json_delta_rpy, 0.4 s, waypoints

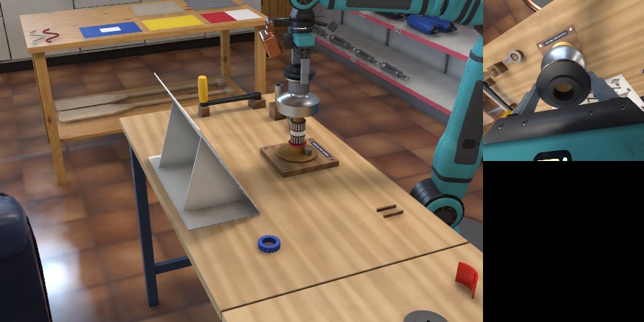R 505 -39 1091, 0 0 -100, -2 100 0, 88. Camera 884 1492 1648, -12 -88 -47, -99 15 -2

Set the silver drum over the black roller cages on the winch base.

{"arm": {"position": {"x": -0.3, "y": -1.0, "z": -79.6}, "grip": 0.71}}
